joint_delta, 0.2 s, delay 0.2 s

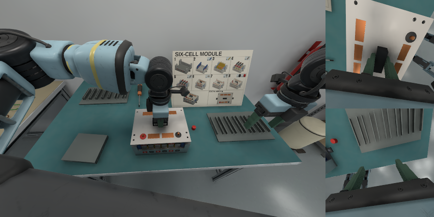R joints 124 60 -89 114 -83 96 -137, 450 -291 160, 0 0 -100, 21 -98 0, 80. L joints 129 24 -101 108 100 -81 5, 436 62 119, 0 0 -100, -98 -22 0, 24. Torso joints 421. Base. Head 9 48. Camera 185 13 477, 66 11 -74, 16 -99 0

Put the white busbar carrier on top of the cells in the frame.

L492497494501488505504477 B500500500
